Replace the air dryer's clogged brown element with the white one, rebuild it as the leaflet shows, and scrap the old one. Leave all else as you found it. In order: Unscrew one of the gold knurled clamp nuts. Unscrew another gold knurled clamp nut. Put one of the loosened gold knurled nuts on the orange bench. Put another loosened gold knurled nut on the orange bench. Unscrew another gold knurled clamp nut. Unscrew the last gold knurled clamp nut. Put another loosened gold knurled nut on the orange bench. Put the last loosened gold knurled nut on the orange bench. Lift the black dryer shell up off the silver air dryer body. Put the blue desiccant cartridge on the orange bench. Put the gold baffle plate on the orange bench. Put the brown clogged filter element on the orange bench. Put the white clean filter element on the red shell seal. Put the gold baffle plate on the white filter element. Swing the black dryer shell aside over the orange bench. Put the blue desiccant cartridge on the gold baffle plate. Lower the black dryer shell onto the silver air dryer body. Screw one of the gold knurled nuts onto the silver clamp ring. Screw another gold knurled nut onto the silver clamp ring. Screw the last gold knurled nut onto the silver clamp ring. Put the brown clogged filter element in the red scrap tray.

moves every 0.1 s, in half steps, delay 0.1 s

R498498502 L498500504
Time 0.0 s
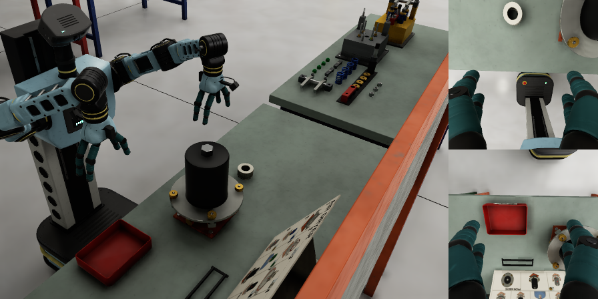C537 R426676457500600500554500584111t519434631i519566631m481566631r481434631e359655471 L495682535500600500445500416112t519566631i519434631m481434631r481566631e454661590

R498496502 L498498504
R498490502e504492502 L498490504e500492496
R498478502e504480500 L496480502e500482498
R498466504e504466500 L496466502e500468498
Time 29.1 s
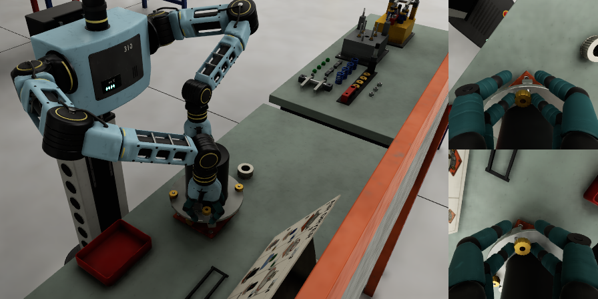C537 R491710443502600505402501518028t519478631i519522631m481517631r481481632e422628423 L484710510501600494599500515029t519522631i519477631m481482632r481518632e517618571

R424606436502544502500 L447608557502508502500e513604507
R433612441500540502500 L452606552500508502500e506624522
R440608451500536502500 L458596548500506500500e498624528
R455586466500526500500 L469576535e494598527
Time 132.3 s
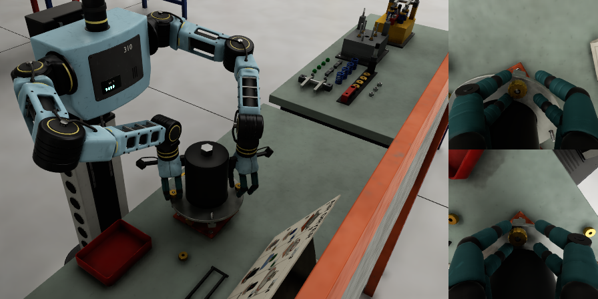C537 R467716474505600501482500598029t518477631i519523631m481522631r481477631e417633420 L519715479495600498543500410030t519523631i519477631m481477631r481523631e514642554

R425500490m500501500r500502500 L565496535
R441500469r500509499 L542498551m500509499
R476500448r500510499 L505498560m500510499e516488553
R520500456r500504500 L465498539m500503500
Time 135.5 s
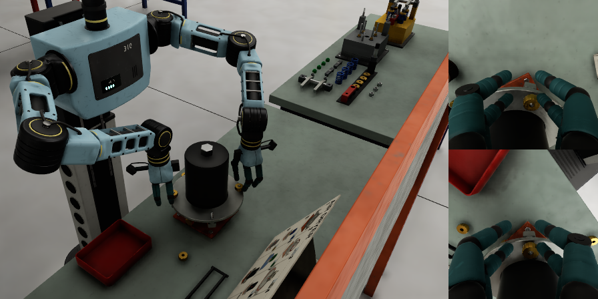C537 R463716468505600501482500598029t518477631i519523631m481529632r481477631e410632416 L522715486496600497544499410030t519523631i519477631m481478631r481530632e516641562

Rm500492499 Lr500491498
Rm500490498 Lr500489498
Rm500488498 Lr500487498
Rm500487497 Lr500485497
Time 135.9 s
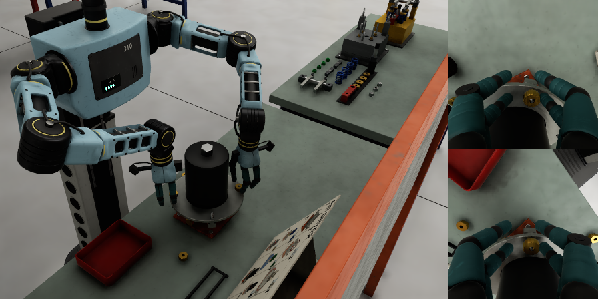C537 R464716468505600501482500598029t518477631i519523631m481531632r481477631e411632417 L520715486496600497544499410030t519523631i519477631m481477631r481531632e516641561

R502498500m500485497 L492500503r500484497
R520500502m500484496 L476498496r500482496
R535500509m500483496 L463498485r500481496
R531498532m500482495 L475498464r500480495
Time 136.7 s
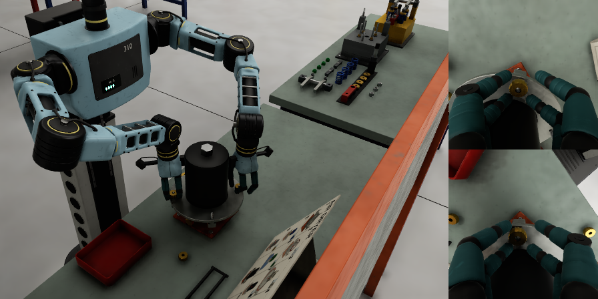C537 R467716474505600501482500598029t518477631i519523631m481512628r481477631e417633420 L519715479495600497543500410030t519523631i519477631m481477631r481511628e514642555

R425500492m500510503 L565498535r500511503
R441500471 L542498551m500508499
R476500450r500510498 L507500560m500509499r500505501
R518500456m500502500r500504499 L469500539m500503500
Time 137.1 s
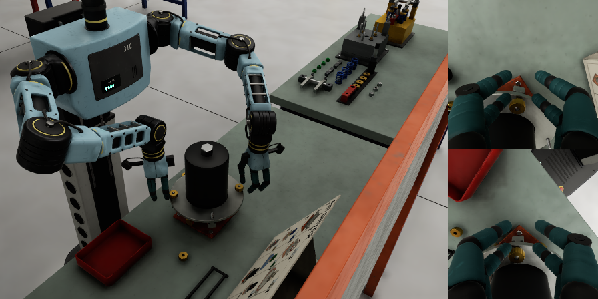C537 R458716472506600501482500598029t518477631i519523631m481521631r481475632e411632417 L527715484495600497543499410030t519523631i519477631m481476631r481521631e515642557

R552500480r500501500 L445500509e503494508
R568498500r500499500 L434498483m500499500e497496482
R567498512 L437498469e493496464
R547498530m500495499 L458502455
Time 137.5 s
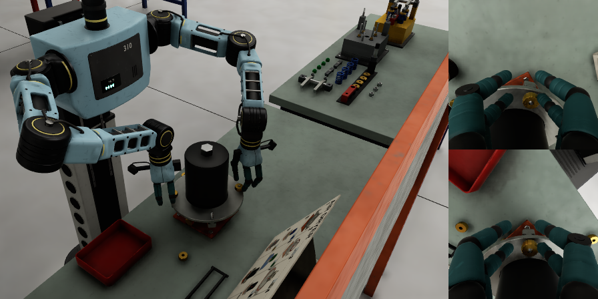C537 R465716468505600501482500598029t518477631i519523631m481529632r481478631e411632417 L521715486496600497544499410030t519523631i519477631m481478631r481530632e516641562

R514496551m500493499 L492500447r500491499
R480496546m500497500e521498510 L525498462
R454498526m500499500 L545498488r500498500
R436500505 L562498517
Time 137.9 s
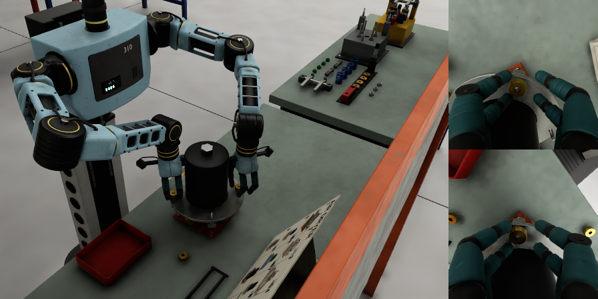C537 R467715474505600501482500598029t518477631i519523631m481523631r481477631e418633420 L519715479495600498543500410030t519523631i519477631m481477631r481523631e514641554

R425502490 L569498536r500501500
R441502469r500508499 L547498554m500509499
R474500450r500510499 L507498562m500510498
R516500456r500504500 L465500543m500503499
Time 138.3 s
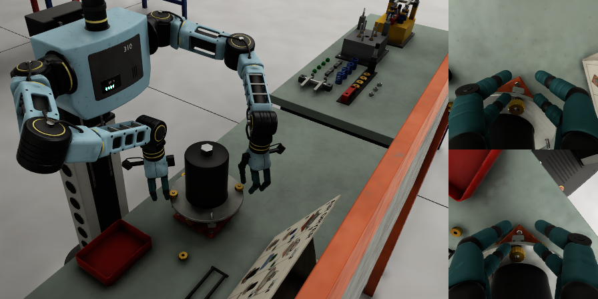C537 R458716471506600501482500598029t518477631i519523631m481523631r481475631e411632417 L528715484495600497543500410030t519523631i519477631m481476632r481523631e515641557

R549502480r500501500 L441500511
R566502501r500499500 L431500486m500499500
R565502513e556502523 L437500471
R545500532e554500526 L458502453r500493499
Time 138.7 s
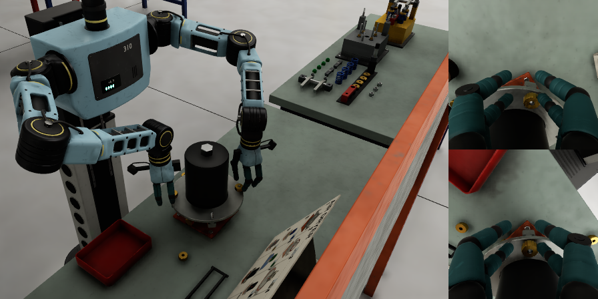C537 R464716468505600501482500598029t518477631i519523631m481529632r481478631e410632416 L521715486496600497544499410030t519523631i519477631m481478631r481531632e516640562

R514498553m500492499 L491502445r500489498
R480498548m500497500 L523500458
R456500526m500499500 L543498486r500498500
R436500503 L559498515r500501500
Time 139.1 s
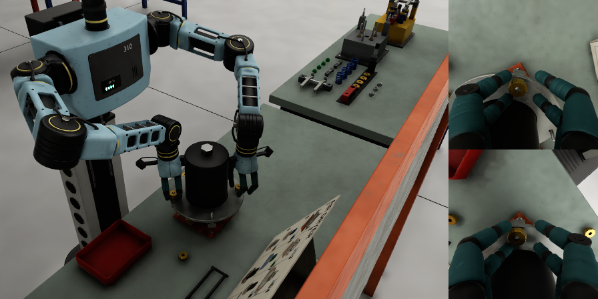C537 R467716474505600501482500598029t518477631i519523631m481523631r481477631e418632420 L519715479495600498543500410030t519523631i519477631m481477631r481522631e514641554

R427500490 L567498533
R443500469r500509499 L544498551m500509499
R478498448r500510498 L507498560m500510499
R520498454r500504499 L467498543m500504500
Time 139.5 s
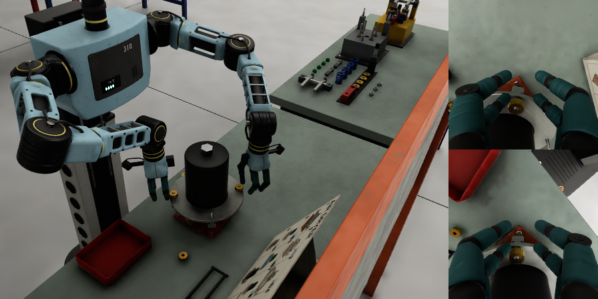C537 R458716471506600501482500598029t518477631i519523631m481523631r481476632e411632417 L527715483495600497543500410030t519523631i519477631m481476631r481523631e515641557

R550498476r500501500e521492508 L443498513m500501500
R566498497r500499500 L433498488m500499500
R565498511 L438498473
R545498532 L460500457r500493499
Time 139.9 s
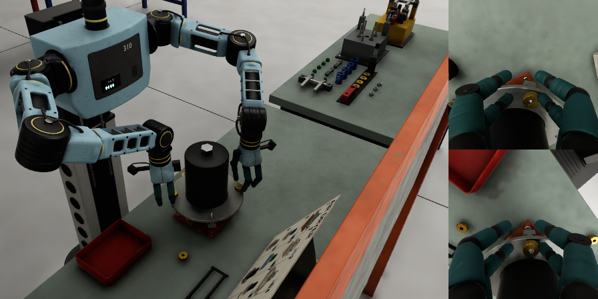C537 R464716468505600501482500598029t518477631i519523631m481531632r481478631e411631416 L520715486496600497544499410030t519523631i519477631m481478631r481531632e516640562

R514500551m500490498 L492500447r500490499
R478498548m500496499 L525498462
R454500528 L545498488r500498500
R434500507m500501500 L562498517
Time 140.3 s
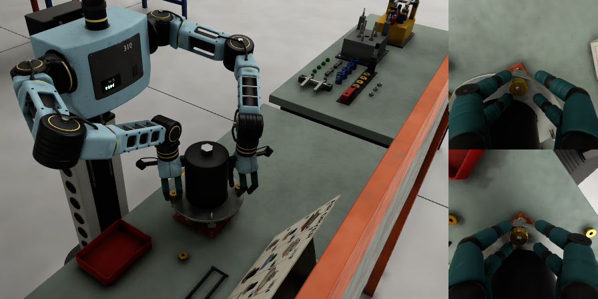C537 R467716474505600501482500598029t518477631i519523631m481522631r481477631e418632420 L519715479495600498543500410030t519523631i519477631m481477631r481522631e514641555

R427500492 L565498535r500501500
R445500470r500508499 L543498553m500509499
R478498450r500509499 L505500562m500509498
R520498456r500503500 L465500541m500503499
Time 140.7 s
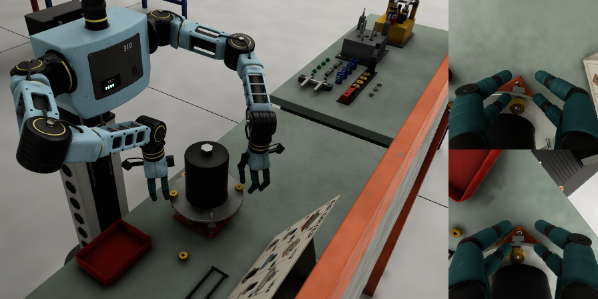C537 R458716471506600501482500598029t518477631i519523631m481523631r481476631e411632417 L527715484495600497543500410030t519523631i519477631m481476631r481523631e515641557

R548498478e523494510 L441500511e504498520
R566500501r500499500 L431500486m500499500e497502486
R565500513 L435500471e493500466
R547498534m500494499 L456500453502502502500r500492499e486502447
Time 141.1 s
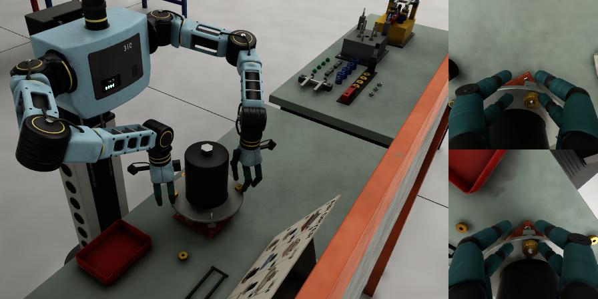C537 R465716468505600501482500598029t518477631i519523631m481530632r481477631e411631417 L520715486496600496544499410030t519523631i519477631m481478631r481532632e516641562

R514498553m500492499 L491498445r500488498e479510440
R480496548m500496500 L525494458r500493499e482510453
R462498525m500499500 L541498489r500498500e492504479
R465498495 L532500517r500501500e503502512
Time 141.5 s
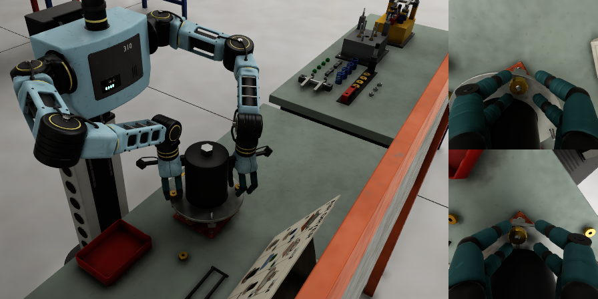C537 R467716474505600501482500598029t518477631i519523631m481522631r481477631e418631420 L519715479495600498543500410030t519523631i519477631m481477631r481522631e514641554

R478498476500498500500 L513500533e510498529
R486500475500488502500r500505499 L500498530498490498500
R495502482500476502500r500505499 L494500521500480500500m500505500
R499502490500468500500 L495500512500470500500m500502500
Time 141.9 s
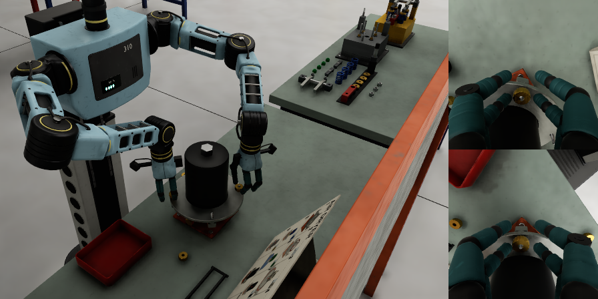C537 R464715471506600501479500598029t518477631i519523631m481523631r481476631e414631418 L521715482496600497545499411030t519523631i519477631m481476631r481523631e515641557

R501502494500466500500r500501500 L497500508500466500500
R502502496500474500500 L497500506500464500500
R500500498r500499500 L497500506500468500500
L496500504500478500500
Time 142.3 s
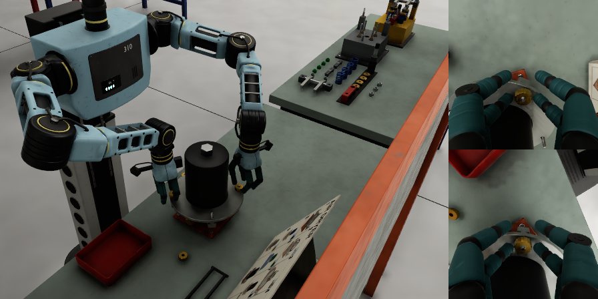C537 R464716470505600502463500593029t518477631i519523631m481523631r481478631e413631418 L521715483496600496560499420030t519523631i519477631m481477631r481523631e516641559

hold
hold
L498498502
hold
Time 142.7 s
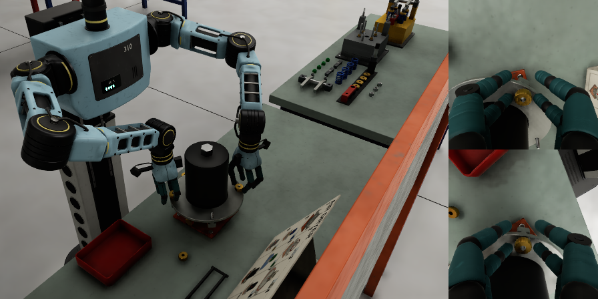C537 R464716470505600502462500592029t518477631i519523631m481523631r481477631e413631418 L521715484496600496566499425030t519523631i519477631m481477631r481523631e516641560

hold
Rm500493500r500508500
Rm500480495r500520496
Rm500480495r500520496
Rm500478493r500522493
Rm500476490r500524490
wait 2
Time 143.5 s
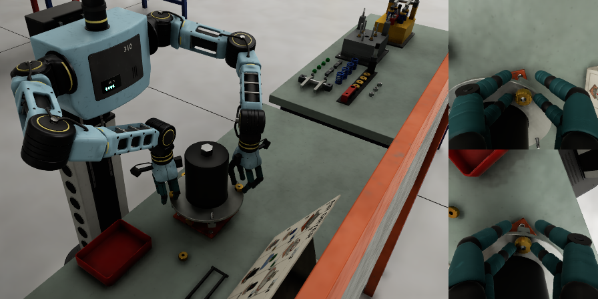C537 R464716470505600502462500592029t518477631i519523631m481518632r481482632e413631418 L521715484496600496566499425030t519523631i519477631m481477631r481523631e516641560

hold
hold
Lm500516499r500485500
Lm500520495r500480496
Lm500520495r500480495
Lm500524490r500475490
Lm500524489
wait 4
R496500504500516500500 L500500500500514500500
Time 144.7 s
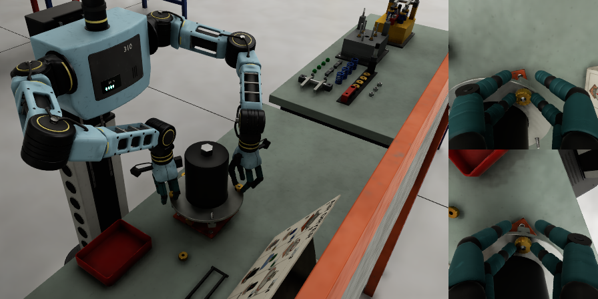C537 R464716470505600502462500592029t518477631i519523631m481518632r481482632e413631418 L521715484496600496566499425030t519523631i519477631m481483632r481518632e516641560

R497500506500532500500 L502500498500530500500
R495500508500544500500e506504503 L502500496500544500500
R495500510500550500500e508498503 L501500494500550500500
R495500510500550500500e508504503 L501500494500552500500
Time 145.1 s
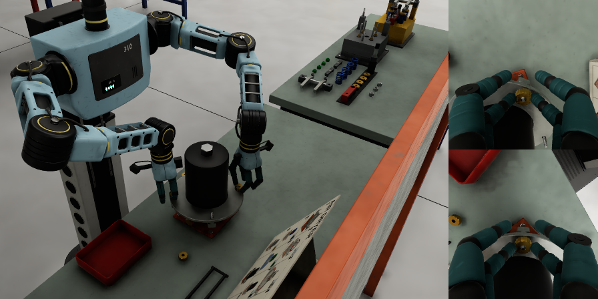C537 R464716471505600501477500597029t518477631i519523631m481518632r481482632e413631418 L521715483496600497554500416030t519523631i519477631m481483632r481518632e516641559

R495500510500548500500e508506503 L501500494500550500500
R495500508500536500500e506508503 L500500496500536500500
Re502504502
hold
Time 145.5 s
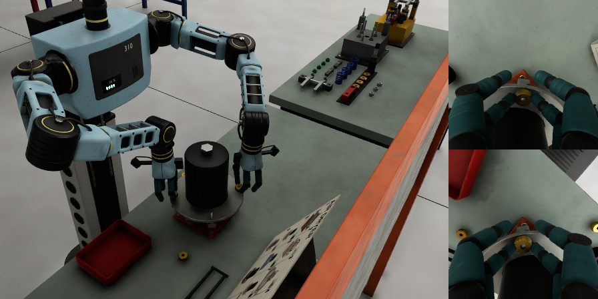C537 R464716472506600500500500600029t518477631i519523631m481517632r481482632e415631418 L522715482494600498532500405030t519523631i519477631m481483632r481518632e515641557

hold
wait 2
R492496503m500488496r500512496 L494496500m500512496r500487496
R492494503m500501500r500501500 L494494500m500501500r500501500
R492492501t500498500i500502500m500502500r500498500 L494492500t500502500i500498500m500498500r500502500
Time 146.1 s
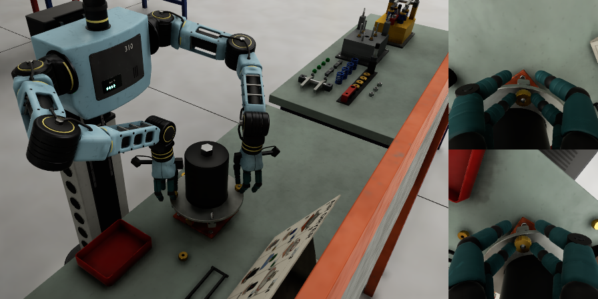C537 R464716472506600500503500600029t518477631i519523631m481517632r481481632e415631418 L522715482495600498530500405030t519523631i519477631m481482632r481518632e515641557

R494486499t500495500i500505500m500504500r500497500 L494486502t500505500i500495500m500496500r500504500
R499466490500492500500t500490500i500511500m500514499r500487499 L493464511500494498500t500510500i500490500m500486499r500514499
R506448477500482500500t500493500i500507500m500514499r500487499 L492446525500484498500t500506500i500493500m500486499r500514498
R512450455500466500500i500504500m500510500r500491499 L480448554500466500500m500490499r500509499
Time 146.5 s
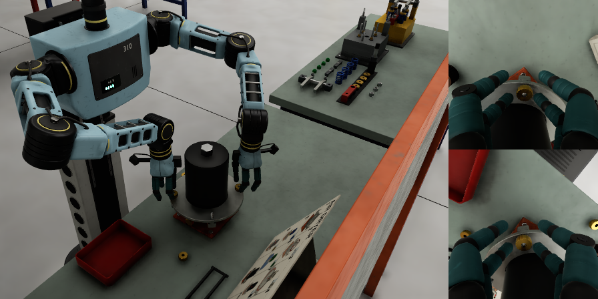C537 R463713471506600500501500600042t518471632i519529631m481525632r481474632e414631418 L521712483495600498531500405042t519530631i519471631m481475632r481526632e515640558

R519466434500452500500m500504500r500497499 L465464581500446500500m500497499r500502499
R523486420500442500500 L440482599500434502500
R525500414500438500500 L420492601500426502500
R525512412498436500500r500501500 L401496589502424502500
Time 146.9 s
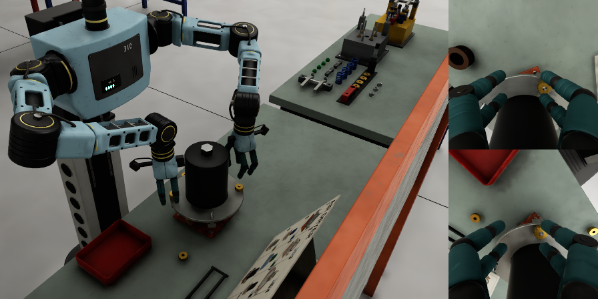C537 R467708461505600502476500597046t518469632i519531631m481532631r481468631e408627415 L516706494497600496556498417046t519531631i519469631m481469631r481532631e518636570

R523524412498436500500 L390500571502422502500
R523538412498434498500e492514497 L380506554502422502500
R523552412498434498500e502520500 L377516546502424502500
R523562410498434498500 L380528550500424504500
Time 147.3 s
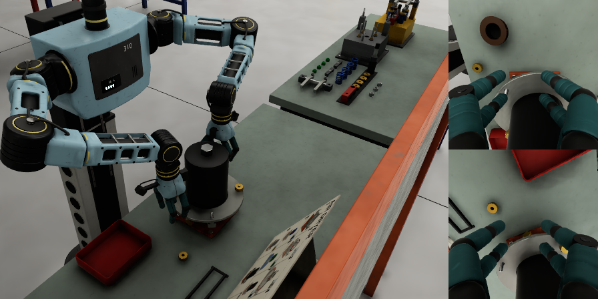C537 R471712447504600504444499583046t518469632i519531631m481532631r481469631e404629414 L499707505499600495585498447046t519531631i519469631m481469631r481532631e518636580

R523568412498436498500 L387544562500424504500e497528510
R519566418498440498500 L395562569500428502500
R516558430498448498500 L405578570500434502500
R510540453498464498500 L419580561500446502500
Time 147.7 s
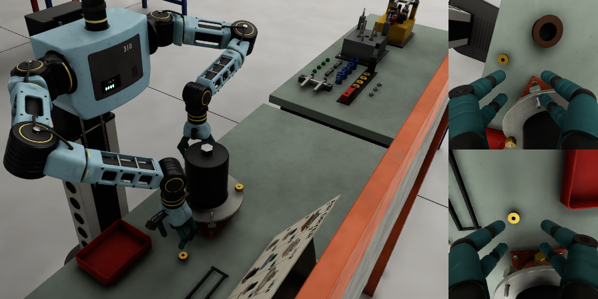C537 R475722434503600505419500559046t518469632i519531631m481532631r481469631e405634414 L482714514500600495599499485046t519531631i519469631m481469631r481532631e518640582

L434574550500456502500
R501508492 L455550534500470502500
L476528520
R498500500500500500500
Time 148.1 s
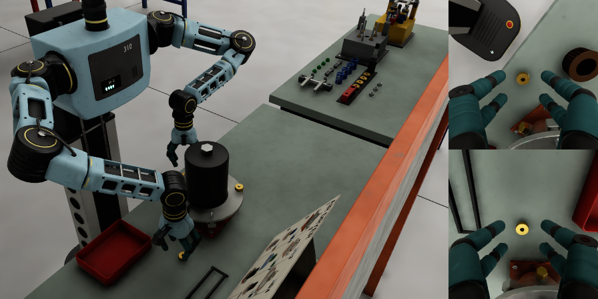C537 R476726429503600505413500549046t518469632i519531631m481532631r481469631e406636415 L472725521501600495600500508046t519531631i519469631m481469631r481532631e516649583

hold
hold
L498500500
R498504502 L498504500
R500524500 L500522502
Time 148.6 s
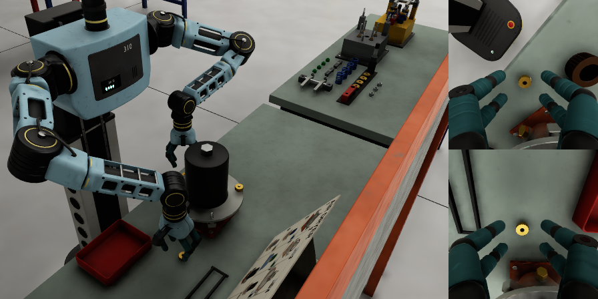C537 R476726429503600505413500549046t518469632i519531631m481532631r481469631e406637415 L472726522501600495600500510046t519531631i519469631m481469631r481532631e516650583

R500546498 L504544504
R500554496 L506554503e496516496
R500552498 L506552503
R498542498 L504542504
